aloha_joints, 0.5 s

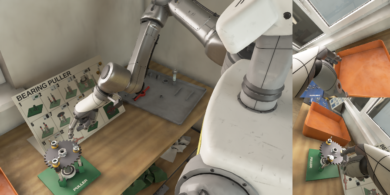R joints 94 58 -119 131 23 -39 91, 538 -85 185, 0 0 -100, 78 62 0, 0, tips 27 86 102, 31 118 131, 5 43 70, -11 41 63. L joints 35 63 -12 127 54 -100 51, 595 375 342, 0 0 -100, -99 -11 0, 104, tips 9 10 133, 25 -112 135, 6 -113 135, -11 -113 131. Torso joints 780. Base. Camera 88 409 854, 33 -70 -63, -91 -42 0
[0.606, 1.094, -0.210, 2.213, 0.936, -1.740, 0.896, 1.00, 0.009, 0.010, 0.133, 0.025, -0.112, 0.135, 0.006, -0.113, 0.135, -0.011, -0.113, 0.131, 1.644, 1.019, -2.077, 2.281, 0.404, -0.675, 1.584, 0.00, 0.027, 0.086, 0.102, 0.031, 0.118, 0.131, 0.005, 0.043, 0.070, -0.011, 0.041, 0.063, 0.780, 0.000, 0.000, 0.000]

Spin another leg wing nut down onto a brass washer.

[0.606, 1.095, -0.209, 2.216, 0.937, -1.742, 0.898, 1.00, 0.009, 0.010, 0.133, 0.025, -0.112, 0.135, 0.006, -0.113, 0.135, -0.011, -0.113, 0.131, 1.614, 0.919, -2.060, 2.128, 0.430, -0.662, 1.635, 0.00, 0.028, 0.086, 0.102, 0.031, 0.118, 0.131, 0.005, 0.043, 0.069, -0.011, 0.041, 0.063, 0.780, 0.000, 0.000, 0.000]
